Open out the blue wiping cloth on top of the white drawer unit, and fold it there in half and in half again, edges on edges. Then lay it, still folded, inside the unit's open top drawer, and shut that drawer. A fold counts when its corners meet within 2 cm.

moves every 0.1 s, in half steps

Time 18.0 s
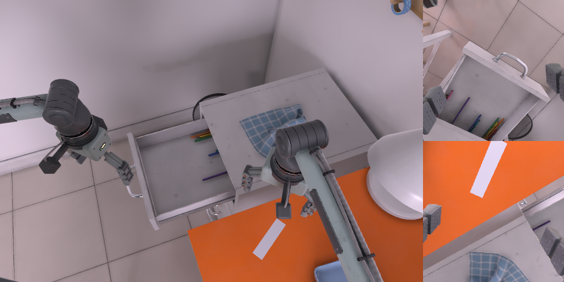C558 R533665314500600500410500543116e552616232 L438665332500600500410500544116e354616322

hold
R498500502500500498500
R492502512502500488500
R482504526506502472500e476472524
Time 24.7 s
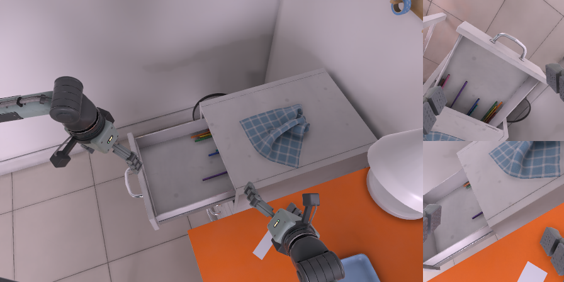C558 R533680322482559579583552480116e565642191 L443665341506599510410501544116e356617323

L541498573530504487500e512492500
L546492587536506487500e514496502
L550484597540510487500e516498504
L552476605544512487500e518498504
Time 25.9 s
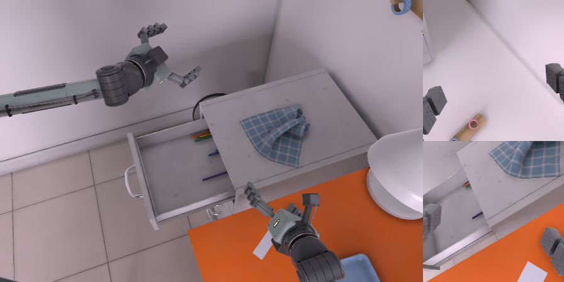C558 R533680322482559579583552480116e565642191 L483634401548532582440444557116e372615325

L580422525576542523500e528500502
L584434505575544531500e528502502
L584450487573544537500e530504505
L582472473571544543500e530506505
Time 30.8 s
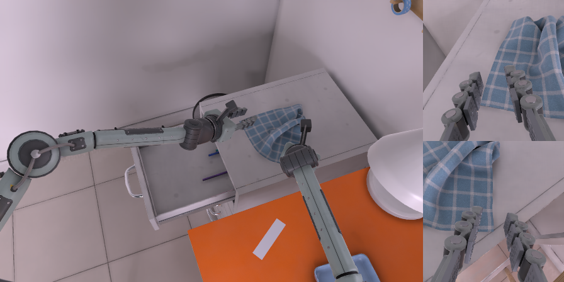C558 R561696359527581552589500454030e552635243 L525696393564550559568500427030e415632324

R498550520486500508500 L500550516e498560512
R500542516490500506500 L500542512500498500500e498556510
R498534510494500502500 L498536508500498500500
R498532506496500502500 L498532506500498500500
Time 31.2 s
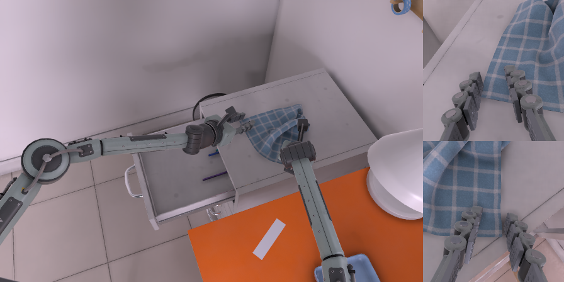C558 R560706363524586545589500454030e548640251 L525707396562550560570499428030e415643326

R500530502 L500528502
R500524502 L500524500
R500518498 L500516498
hold
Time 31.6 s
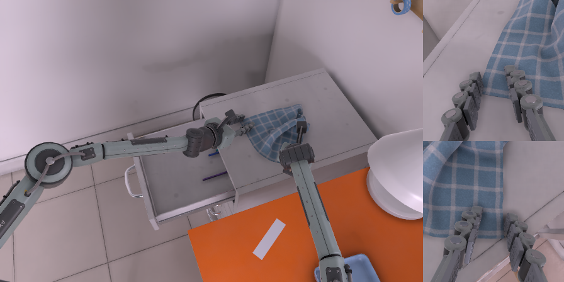C558 R560708363523586545589500454030e548642252 L525709396562549561570500429030e415647326

hold
R500518500496500500490 L500516500498500502490
R500518500496500500490 L500516500498500502490
R502518500498500500490 L500516498498500502490
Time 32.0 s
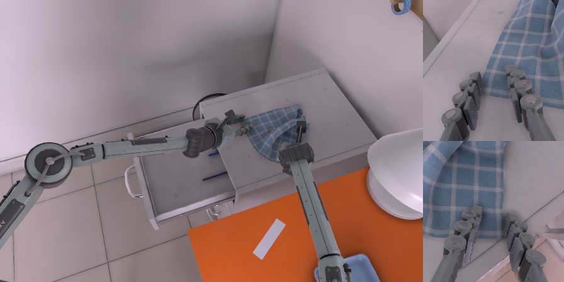C558 R560708363524586545589500454030e547642252 L525709396562549561570500429028e415647326

hold
L502516498498500502490
R502518498496500500490 L500516500498500502490
R502518498496500500490 L500516500498500502490
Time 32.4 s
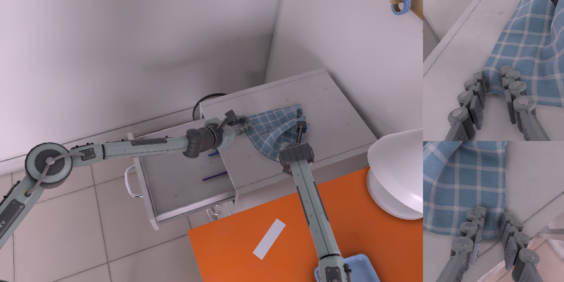C558 R560708363524586545589500454020e547642252 L525709396562549561570500429020e415648326

R502518498498500500490 L500516498498500502490
R502518498498500500490 L500516498496500502491
R502516498496500500492 L500516498496500502495
R502516498496500500495 L500514500498500502495
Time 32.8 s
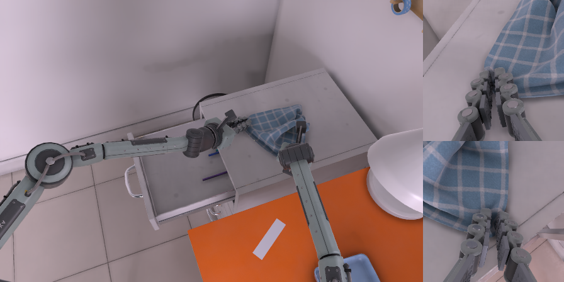C558 R560709363523586545589500454008e547642252 L525709396562549561570500429004e415647326

hold
L500514498
hold
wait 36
R502502502506500496500 L498502500496498504500
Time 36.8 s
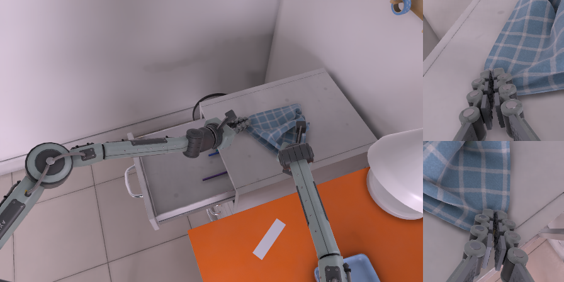C558 R560709363524586545589500454002e547642252 L525709396562549561570500429002e415648326

R498480510520498490500 L496478502490496508500e504470496
R496458516530498487500 L494454504488496512500e506456494
R492444516532498485500 L492438504488496512500
R492442522532496485500 L490442504488496512500
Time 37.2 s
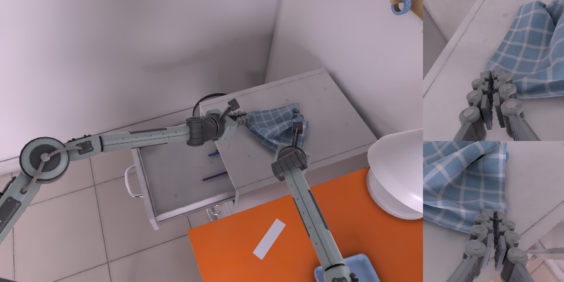C558 R559703366530576558589500455002e551639246 L524703397558556559572500430002e416640325

R491446530530496487500 L488444506490496510500
R489440544528496487500 L482438508494496506500
R487436556526496488500 L476432510496496504500
R487434566524496490500e480498528 L472432512
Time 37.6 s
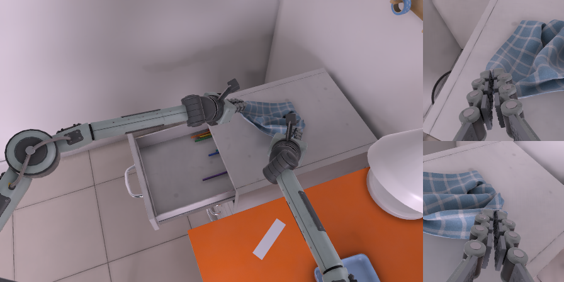C558 R557688375535555575591500458002e551638247 L520687399552564557574500433002e414632325

R487434572524496490500e471496537 L468432511
R487430576524496490500e467500541 L466430513500498500500
R485430576522496490500e463504545 L468428511
R487432576522496490500e457502549 L468428511500498500500
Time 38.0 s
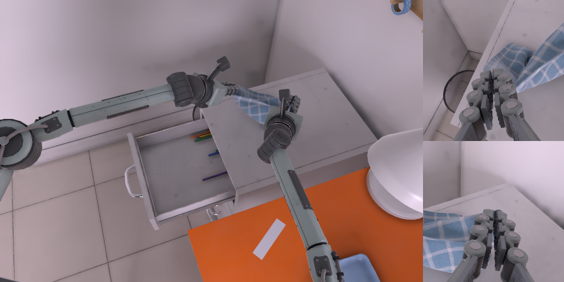C558 R554673391536539585592501461002e543638256 L513672401551564557575500434002e407625326

R485432576524496490500 L466430513500496500500
R487432576524496490500 L466430511
R487432576522498490500 L468430511
R487438570520498490500 L470436511500498500500
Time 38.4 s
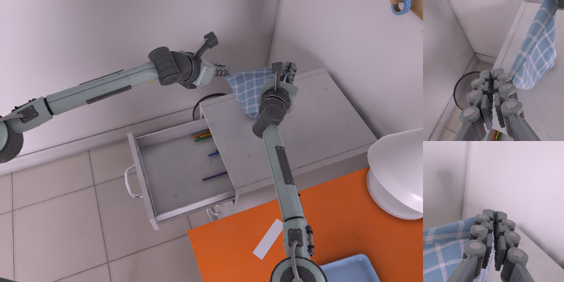C558 R552660406536524590593501463002e531639268 L506658403550564558576500435002e401619325

R491450558518498492500 L474448510
R499460548516498494500 L478454508500498502500
R505464540514500494500 L480464508
R512478520 L484480504
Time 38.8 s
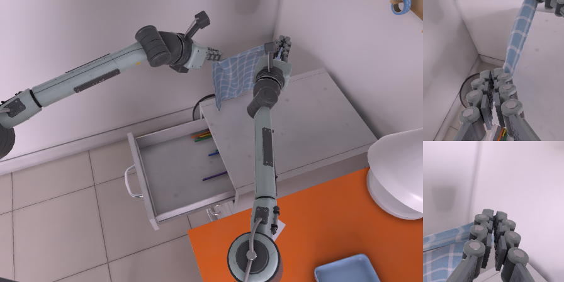C558 R548649419533511594594500467003e515643278 L502646406550564559577500436002e400616324

hold
hold
L492500498
hold
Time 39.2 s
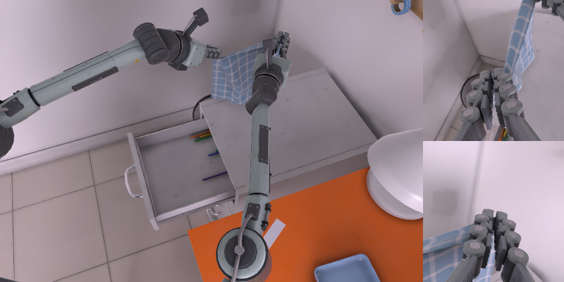C558 R547647421532509594595500467003e513643279 L501645406550563559577500436002e399615324

L492502498498498502500
hold
hold
hold
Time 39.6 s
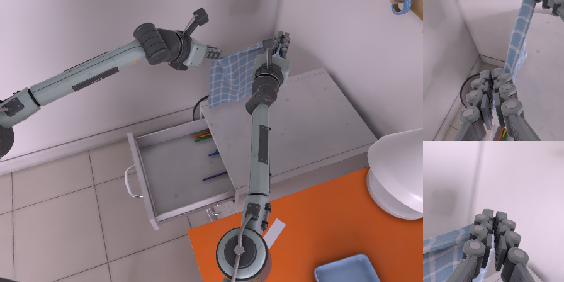C558 R547647421532509594595501467003e513643279 L501645406549564559577499437002e400615324

hold
hold
hold
hold
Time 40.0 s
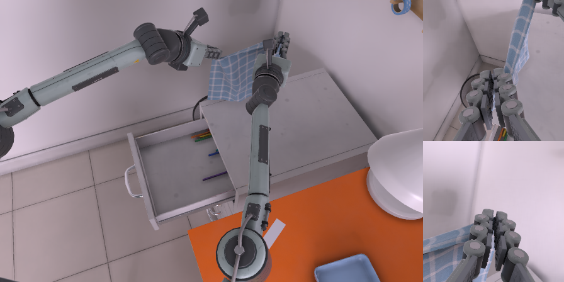C558 R547647421532509594595501467003e513643279 L501645406549564559577499437002e400615324

hold
hold
hold
hold
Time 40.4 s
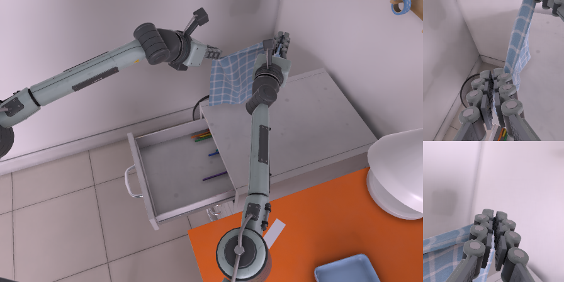C558 R547647421532509594595501467003e513643279 L501645406549564559577499437002e400615324

hold
hold
hold
hold
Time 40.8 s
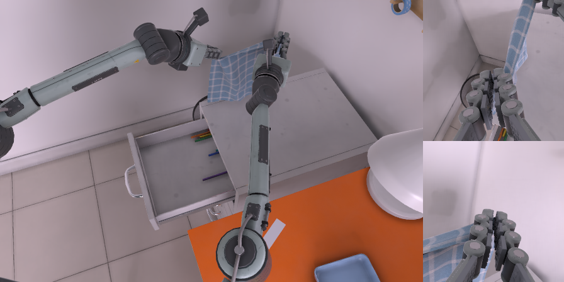C558 R547647421532509594595501467003e513643279 L501645406549564559577499437002e400615324

hold
hold
hold
hold
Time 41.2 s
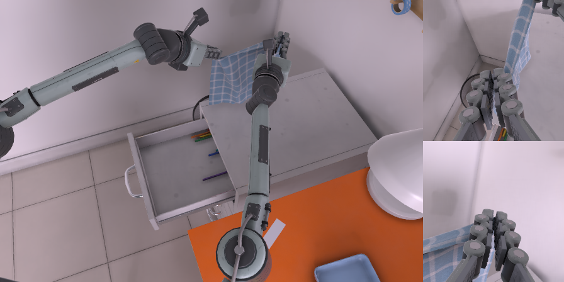C558 R547647421532509594595501467003e513643279 L501645406549564559577499437002e400615324

hold
hold
hold
hold
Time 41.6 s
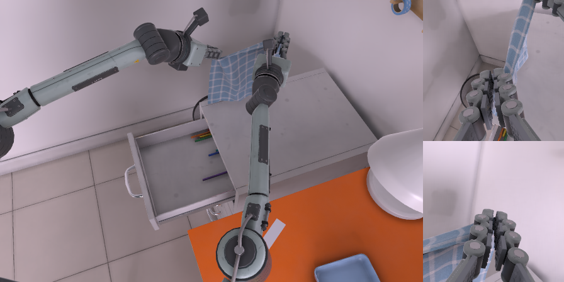C558 R547647421532509594595501467003e513643279 L501645406549564559577499437002e400615324

hold
hold
hold
hold
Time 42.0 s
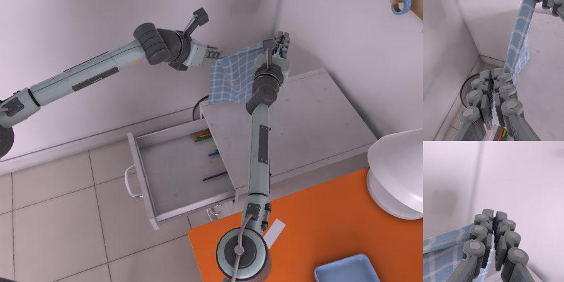C558 R547647421532509594595501467003e513643279 L501645406549564559577499437002e400615324

hold
hold
R528524477486506504500 L502526478496504506500
R537548455472508510500 L511552456494506508500
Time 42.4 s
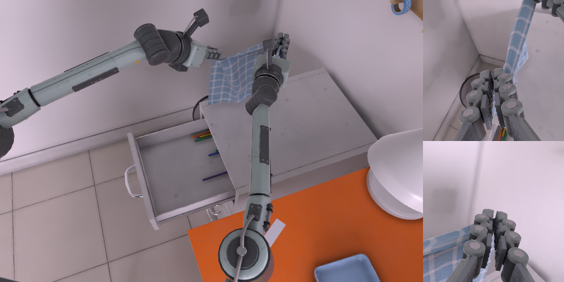C558 R547649419533513594594501467003e516642277 L502647404549564558577499436002e400615324

R541558445468508511500 L517564446492504508500e496496498
R537560449466506509500 L515564448492504508500
R537562449464504511500e532488477 L517562446492506510500
R533560449464504511500e524490480 L515564446492506510500
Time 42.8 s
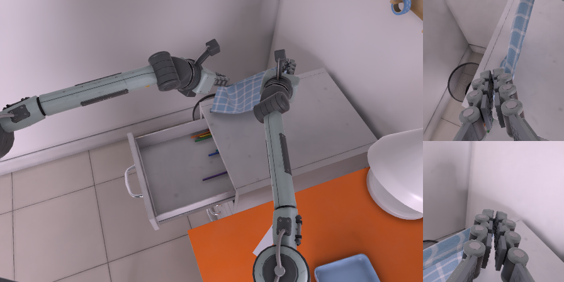C558 R552661408532538587594501465003e528638270 L507660393548569554575500433002e400616324

R533560449466506511500e518496486 L515564446492504508500
R531562449466506511500 L517566446490504508500
R531562449468504511500 L519566444492506508500
R531562449470504509500 L519566444494506508500
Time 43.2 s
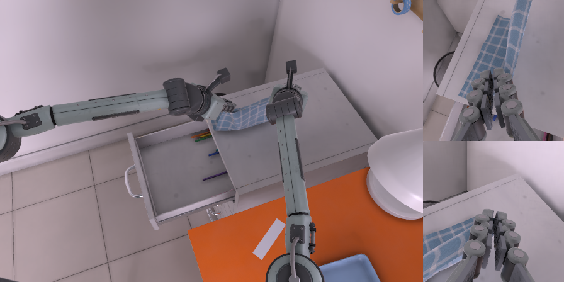C558 R557674397529560574593501462003e532638267 L511673382547574548572499431002e403617324

R529562447476506508500 L519564442494506506500
R529562445482506508500 L517564440496506504500
R531562443484508506500 L517564438498506502500
R531562443486508504500 L519564438498506502500
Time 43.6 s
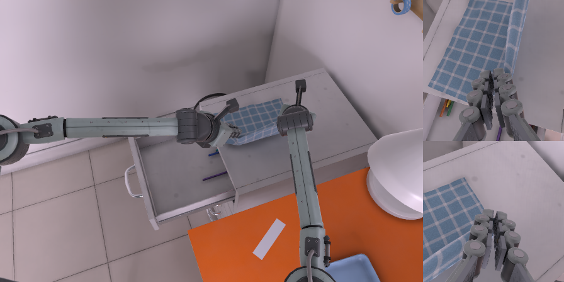C558 R561687386528572563591501459003e538640262 L515686370547576545570500428002e406619324

R529562443488508504500 L519564438498506502500
R529562441488508506500 L517564438498508502500
R529558445486506506500 L517560438498508502500e522508494
R529554449484506506500 L515556442500510502500
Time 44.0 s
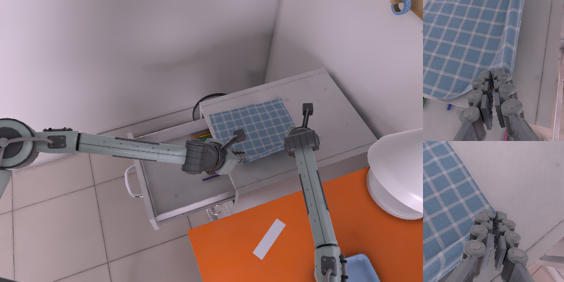C558 R565698375528578556589501455003e545643255 L519697359549576543567499426002e411622323

R525548454480506508500 L513550448500514502500
R523540460478504510500 L511542456498514502500
R514522478 L504526472498510502500
hold
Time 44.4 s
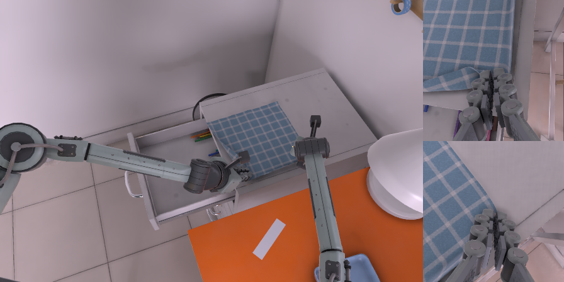C558 R569707366524586545588500452002e546645255 L523706349552576539560500420002e413625323

R506502496498500500500 L496506494
hold
hold
hold
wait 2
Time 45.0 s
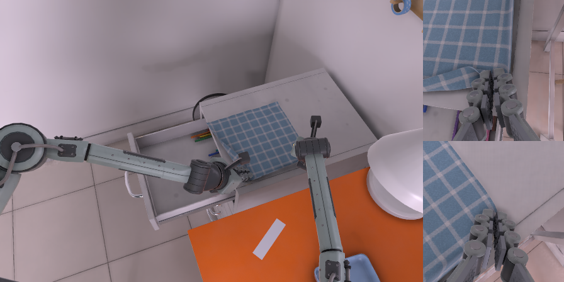C558 R569707366523587544588501452002e545645255 L523707349552576539560500420002e413625323

R506500500500500498527 L496504496498502500528
hold
L496504496500500502500
hold
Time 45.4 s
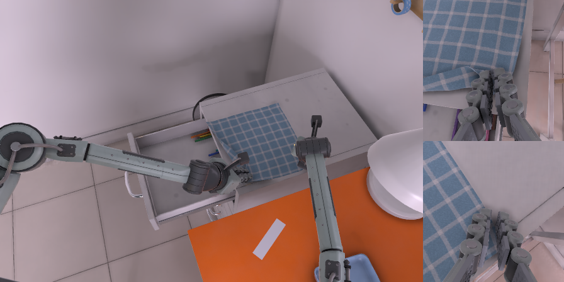C558 R570707366524587544588500452013e545645255 L522707349552576539560500420006e413625323

hold
hold
L500502500
hold
R500496500 L500498500
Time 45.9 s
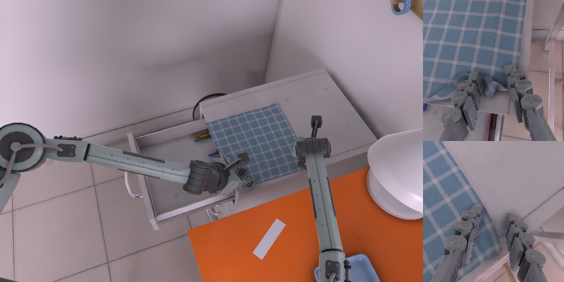C558 R570707366524587544588500452030e545645255 L522707349552576538560500420030e413625323

R500474500 L500474500
R500448500 L500448500
R500436498 L500436500
R500442498 L500442500e490468492
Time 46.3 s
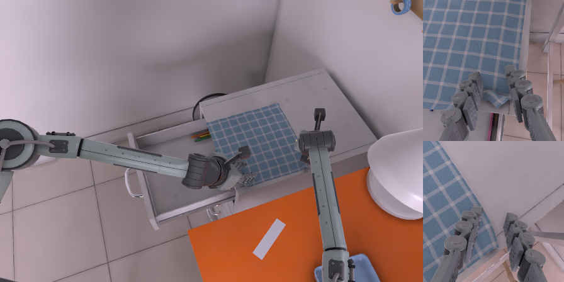C558 R570698366524587544588500452030e545641254 L522698349552576538560500420030e411620323

R500466500 L500466500
hold
R500500502 L502500500
hold
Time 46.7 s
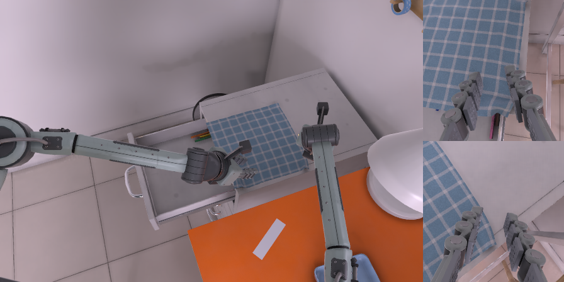C558 R570694366524587544588500452030e545639254 L522694349552577538560500420030e410618322

hold
hold
L500500502
R498502502 L498500502
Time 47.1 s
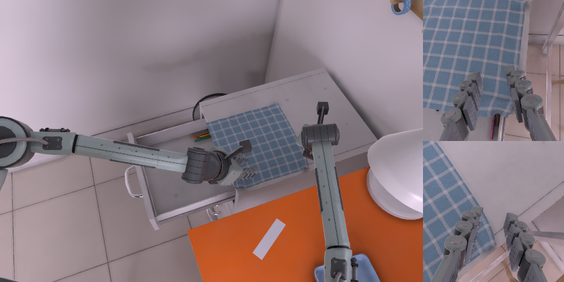C558 R570693366524587544588500452030e545639254 L522693349552576538560500420030e411618322

hold
hold
hold
R496518490494500504500 L494520490
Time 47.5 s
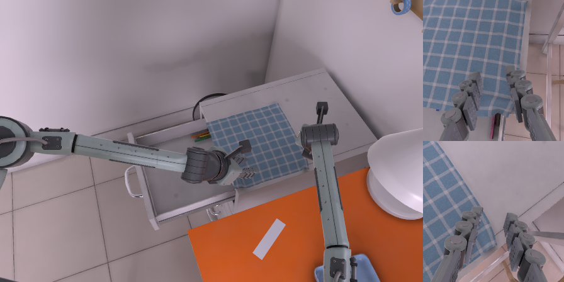C558 R569694366524587544588500452030e545639254 L522693349552576538560500420030e410618322

R490538480490500506500 L488540480500500498500
R490548480488500506500 L488546480
R492544482490500506500 L488542484502500498500
R494538486492500504500 L490540486
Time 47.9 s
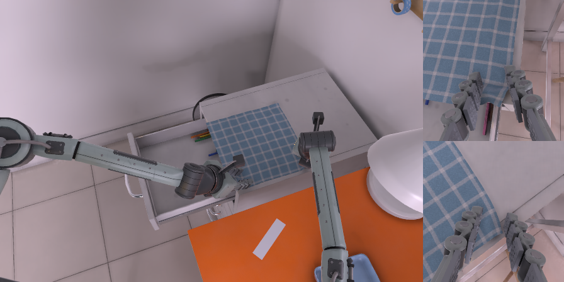C558 R567703362520591537588500452030e545642255 L519703345553575539560500420030e410620323

R496534488494500502500 L494536490e506512502
R496532494496500502500 L498530496e506510500
R498526498 L500524498e506512502
R500514500 L500514498
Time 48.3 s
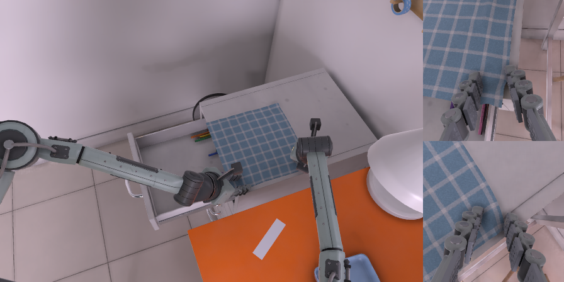C558 R567708360519592535588500452029e545645255 L519708344553575539560500420030e411623324

hold
hold
R500512500498500500490 L500510500498500502490
R500512500498500500490 L498510500498500502490
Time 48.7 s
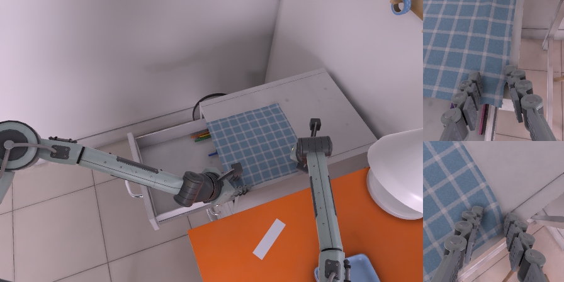C558 R567708361519592535588500452029e545645255 L519708344553575540559500420030e411623324

R500512500498500500490 L498510500498500500490
hold
R502512500500500500490 L500510498498500500490
R502510498500500500490 L502510496498500502490
